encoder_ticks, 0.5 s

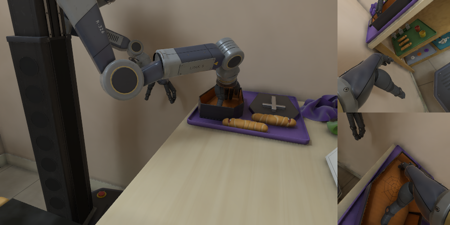R joints -11 31 -24 67 42 -71 -52, 463 93 804, -1 2 -100, 14 99 2, 96, tips 15 -37 105, 21 130 107, 4 132 107, -13 131 105, -31 125 83. L joints 0 -54 19 119 40 -35 -39, 208 260 763, 0 0 -100, -100 9 0, 96, tips 15 12 123, 21 -106 124, 4 -106 125, -13 -107 122, -28 -104 102. Torso joints 609. Base. Camera 423 -705 1102, -16 91 -38, 98 18 2
1922,2399,1775,2807,2525,1241,1451,96,15,-37,105,21,130,107,4,132,107,-13,131,105,-31,125,83,2051,1430,2259,3401,2508,1654,1607,96,15,12,123,21,-106,124,4,-106,125,-13,-107,122,-28,-104,102,609,0,0,2048

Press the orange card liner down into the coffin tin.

1922,2402,1775,2811,2521,1229,1460,96,15,-35,108,21,129,107,3,129,110,-13,130,104,-31,125,84,2051,1430,2260,3402,2507,1653,1607,96,15,12,123,21,-106,124,4,-106,125,-13,-107,122,-28,-104,102,609,0,0,2048
